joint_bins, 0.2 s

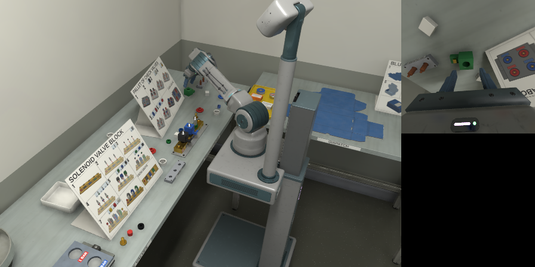R joints 26 72 -46 56 66 58 120, 615 -498 80, 33 -7 -94, 24 97 1, 54. Torso joints 611. Base. Camera -262 1230 1148, 33 -73 -60, -91 -42 1

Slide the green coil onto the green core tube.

129 130 127 123 127 129 134 125 128 128 128 128
